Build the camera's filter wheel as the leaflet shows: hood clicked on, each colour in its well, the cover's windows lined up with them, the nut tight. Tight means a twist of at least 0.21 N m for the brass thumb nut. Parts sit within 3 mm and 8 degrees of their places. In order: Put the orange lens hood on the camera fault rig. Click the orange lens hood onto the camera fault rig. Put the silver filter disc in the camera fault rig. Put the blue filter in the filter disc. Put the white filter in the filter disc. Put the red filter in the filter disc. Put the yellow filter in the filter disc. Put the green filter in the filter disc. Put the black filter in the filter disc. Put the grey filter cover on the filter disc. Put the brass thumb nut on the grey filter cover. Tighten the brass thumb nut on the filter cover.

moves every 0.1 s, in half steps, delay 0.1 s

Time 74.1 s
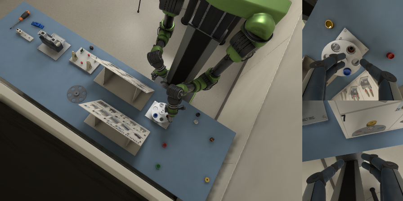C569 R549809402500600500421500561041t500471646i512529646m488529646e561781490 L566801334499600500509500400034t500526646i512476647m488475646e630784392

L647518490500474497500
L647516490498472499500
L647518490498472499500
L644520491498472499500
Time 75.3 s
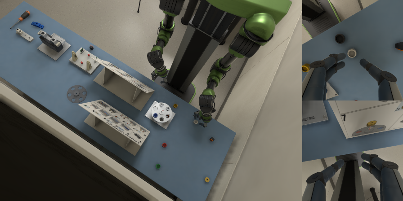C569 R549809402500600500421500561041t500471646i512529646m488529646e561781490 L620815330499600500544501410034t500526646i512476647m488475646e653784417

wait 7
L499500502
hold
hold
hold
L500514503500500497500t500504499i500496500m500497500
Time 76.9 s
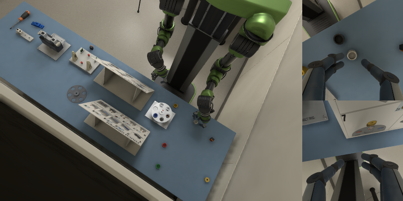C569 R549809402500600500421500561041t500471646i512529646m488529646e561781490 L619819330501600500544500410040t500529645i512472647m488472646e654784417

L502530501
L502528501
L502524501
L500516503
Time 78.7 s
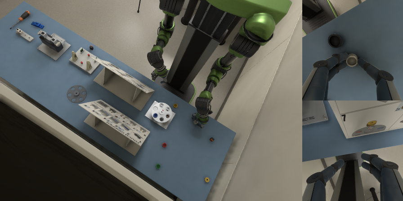C569 R549809402500600500421500561041t500471646i512529646m488529646e561781490 L619826330501600500545500410023t500521646i512481647m488480647e655784419

L499496502t500493498
L497476500t500493498i500504499
L489452501500502500500i500505498m500504499
L457436500500510500500
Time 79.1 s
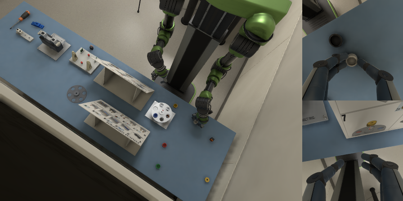C569 R549809402500600500421500561041t500471646i512529646m488529646e561781490 L619825330501600500545500410022t500519645i512481647m488480647e655784419

L419434501500520500500
L388442500500528500500
L371452501502532501500
L364460500502532501500
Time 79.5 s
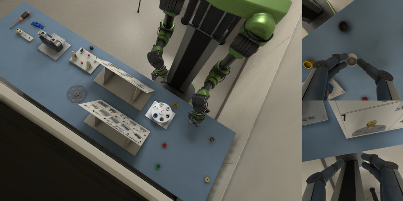C569 R549809402500600500421500561041t500471646i512529646m488529646e561781490 L606815330501600499535499406022t500519645i512481647m488480647e652785412

L361462501502532501500
L361462501502532501500
L363462502502532501500
L364462503502532501500
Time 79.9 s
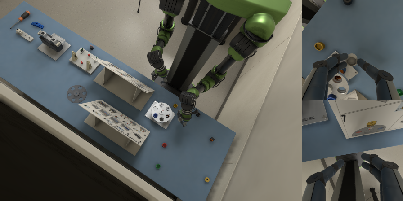C569 R549809402500600500421500561041t500471646i512529646m488529646e561781490 L584809329501600500517500401022t500519645i512481646m488480647e643786400

L365464502500530503500
L378470502499528502500
L395476501499524502500
L425490501500518500500
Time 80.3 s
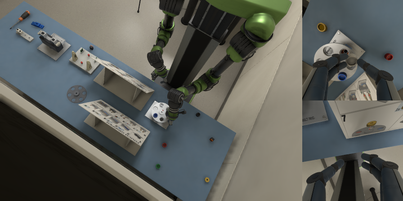C569 R549809402500600500421500561041t500471646i512529646m488529646e561781490 L562803329501600500500500400022t500519645i512481646m488480647e629784391

L453502502
L477506501
L492506501500502503500
hold
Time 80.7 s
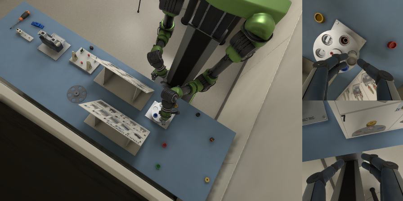C569 R549809402500600500421500561041t500471646i512529646m488529646e561781490 L554803329501600500494500400022t500519645i512481646m488480647e622782388

hold
hold
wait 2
L504504501
L506510500
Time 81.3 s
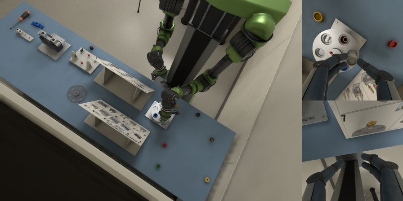C569 R549809402500600500421500561041t500471646i512529646m488529646e561781490 L554804329500600500494500400022t500519645i512481646m488480647e622782388

L506514500
L504514501
L504518501
L503522503
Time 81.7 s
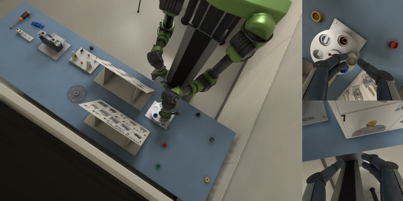C569 R549809402500600500421500561041t500471646i512529646m488529646e561781490 L554806329500600500494500400022t500519645i512481647m488480647e623783389

L502524501
L502522501
L502514501
L502508501
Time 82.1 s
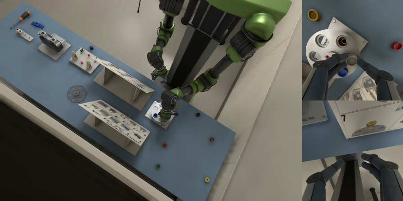C569 R549809402500600500421500561041t500471646i512529646m488529646e561781490 L554810329500600500494500400022t500519645i512481646m488480647e624783389

hold
L502502501
hold
hold
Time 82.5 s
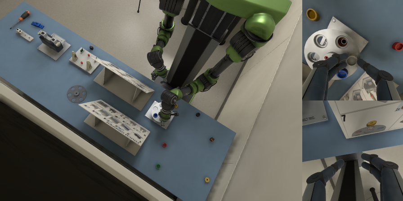C569 R549809402500600500421500561041t500471646i512529646m488529646e561781490 L554811329500600500494500400022t500519645i512481646m488480647e625783390

hold
Lt500496499i500503499
Lt500499500i500501500m500501500
Lt500501500i500499500m500499500
Lt500502500i500498500m500498500
Lt500503500i500497500m500496500
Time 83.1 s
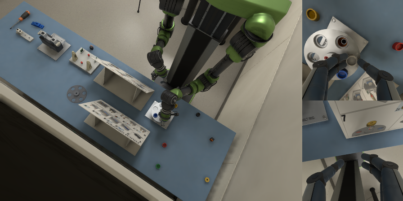C569 R549809402500600500421500561041t500471646i512529646m488529646e561781490 L554811329500600500494500400023t500520646i512480647m488479647e625783390

Lt500503500i500496500m500496500
Lt500504500i500497500m500498500
hold
L502494501
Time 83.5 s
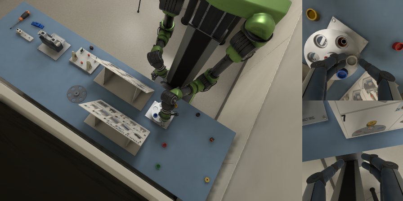C569 R549809402500600500421500561041t500471646i512529646m488529646e561781490 L554811329500600500494500400030t500524646i512476647m488476647e625783390

L501474498
L504456490
L508460454
L516480415
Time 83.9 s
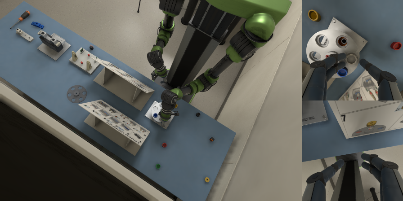C569 R549809402500600500421500561041t500471646i512529646m488529646e561781490 L554808329500600500493500400032t500525646i512476647m488476647e624783389

L519504384
L521520372
L523530371
L523534374
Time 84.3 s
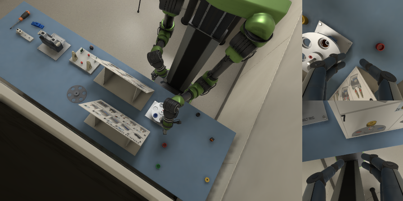C569 R549809402500600500421500561041t500471646i512529646m488529646e561781490 L557807313501600501494501400033t500525646i512476647m488476647e620781382

L521534388
L518532404
L511528433
L509526460
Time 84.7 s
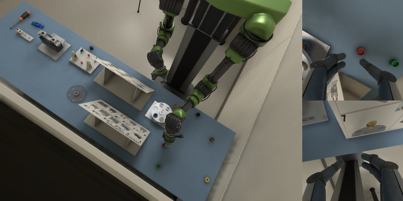C569 R549809402500600500421500561041t500471646i512529646m488529646e561781490 L560812293501600501494501400033t500525646i512476647m488476647e618777372

L505518483
hold
hold
L502500501
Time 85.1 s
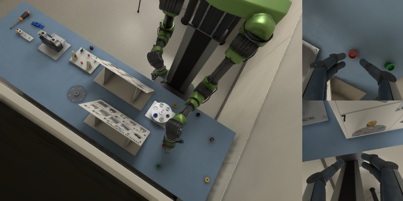C569 R549809402500600500421500561041t500471646i512529646m488529646e561781490 L561816288500600501494501400033t500525646i512476647m488476647e617776370

hold
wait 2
L500512500t500504500i500496500m500496500
L500524500
L500532500
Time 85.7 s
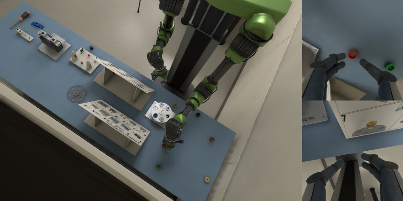C569 R549809402500600500421500561041t500471646i512529646m488529646e561781490 L561816288500600500494500400034t500526646i512475647m488475647e617776370

L500530500m500498500
L500530500
L502530501
L502528501
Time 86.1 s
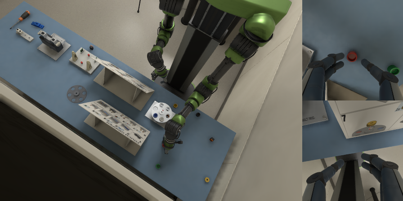C569 R549809402500600500421500561041t500471646i512529646m488529646e561781490 L561822288500600500494500400040t500529646i512472647m488472647e618776370

L502524501
L502516501
L502510501
hold
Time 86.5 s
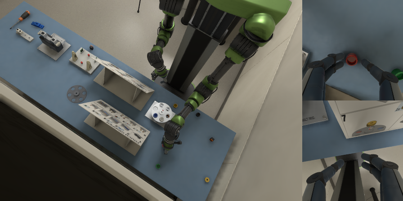C569 R549809402500600500421500561041t500471646i512529646m488529646e561781490 L561826288500600500494500400041t500529646i512472647m488472647e618777371

hold
hold
Lt500495500i500505500m500504500
Lt500494500m500505500
Lt500494500i500505500m500505500
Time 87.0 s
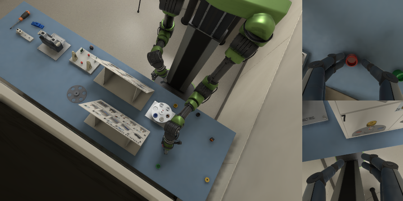C569 R549809402500600500421500561041t500471646i512529646m488529646e561781490 L561827288500600500494500400039t500528646i512473647m488472647e618777371

Lt500494500i500506500m500505500
Lt500494500i500505500m500505500
Lt500494500i500506500m500505500
Lt500499500i500506500m500505500
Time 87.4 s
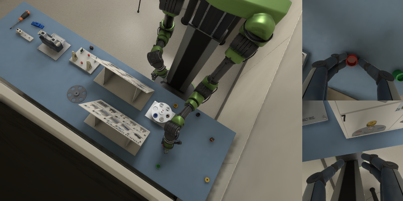C569 R549809402500600500421500561041t500471646i512529646m488529646e561781490 L561827288500600500494500400025t500521646i512480647m488478647e618777371

Lt500496498i500503499m500502499
Lt500493497i500504498m500504498
hold
L500494503t500493498i500505498m500505499
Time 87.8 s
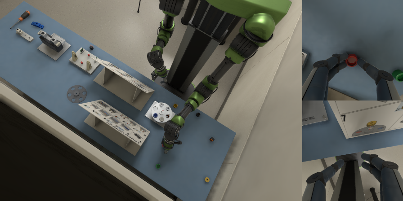C569 R549809402500600500421500561041t500471646i512529646m488529646e561781490 L561827288500600500494500400022t500519645i512481647m488480647e618777371

L500476503
L502454510
L505436537
L507430570
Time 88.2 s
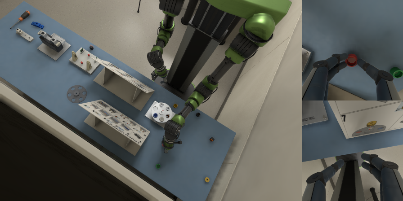C569 R549809402500600500421500561041t500471646i512529646m488529646e561781490 L561822288500600500494500400022t500519645i512481647m488480647e618777371

L511434600
L513440615
L514446624
L512450625
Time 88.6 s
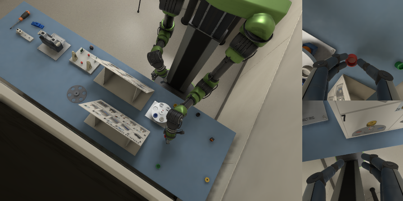C569 R549809402500600500421500561041t500471646i512529646m488529646e561781490 L562812304500600499494499400022t500519645i512481647m488480647e622780379

L512454625
L512458622
L513464610
L510472594
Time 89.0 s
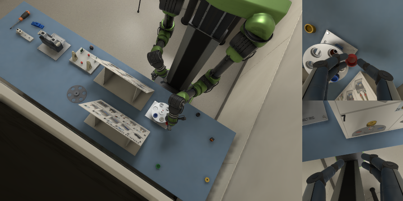C569 R549809402500600500421500561041t500471646i512529646m488529646e561781490 L564805324500600499493499400022t500519645i512481647m488480647e628783388

L507486568
L506500545
L504506522
hold
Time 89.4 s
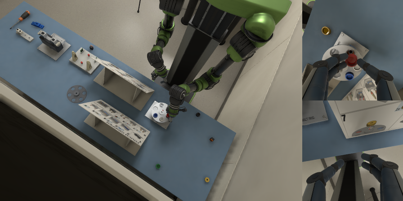C569 R549809402500600500421500561041t500471646i512529646m488529646e561781490 L565802334500600499494499400022t500519645i512481647m488480647e631785393

hold
L502500501
L502500501
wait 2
L502512501
L503524503
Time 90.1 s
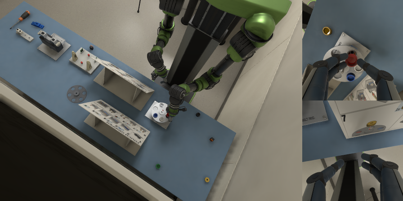C569 R549809402500600500421500561041t500471646i512529646m488529646e561781490 L565803335500600500494500400022t500519645i512481647m488480647e632785394

L503534503
L503534503
L502528501
L502522501
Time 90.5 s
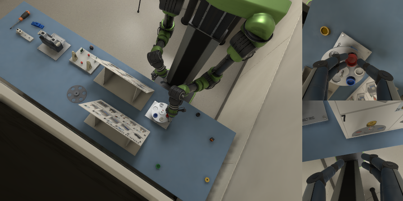C569 R549809402500600500421500561041t500471646i512529646m488529646e561781490 L565808335500600500494500400022t500519645i512481647m488480647e634785395

L502514501
L502508501
hold
hold
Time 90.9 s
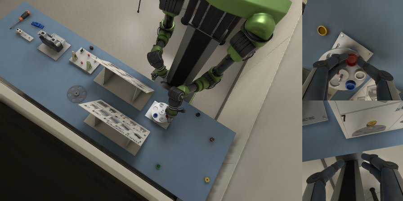C569 R549809402500600500421500561041t500471646i512529646m488529646e561781490 L565811335500600500494500400022t500519645i512481647m488480647e635785396

hold
Lt500497499i500503499m500503499
Lt500499500i500501500m500500501
L502500501t500502500i500498500m500498500
Lt500503500i500497500m500497500
Lt500504500i500496500m500495500
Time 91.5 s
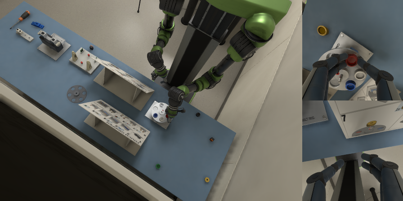C569 R549809402500600500421500561041t500471646i512529646m488529646e561781490 L565811335500600500494500400024t500520646i512480647m488479647e635785396

Lt500505500i500496500m500495500
Lt500505500m500495500
Lt500505500i500497500m500496500
hold
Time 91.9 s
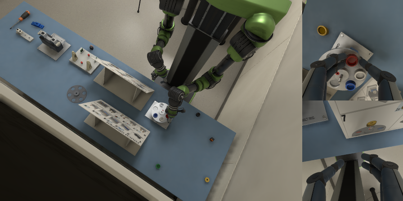C569 R549809402500600500421500561041t500471646i512529646m488529646e561781490 L565811335500600500494500400032t500525646i512476647m488475647e635785396

hold
L503488503
L503466505t500498500i500502500m500501500
L517458523t500494499i500505499m500504499
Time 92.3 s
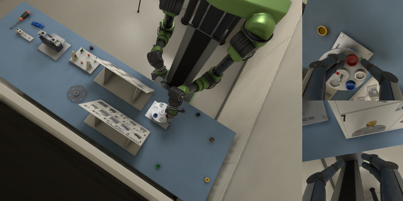C569 R549809402500600500421500561041t500471646i512529646m488529646e561781490 L565810335500600500494500400037t500528646i512475647m488473647e635785396

L539472556m500505499
L562500584t500501500i500499500m500501500
L573524602t500502501
L573536599
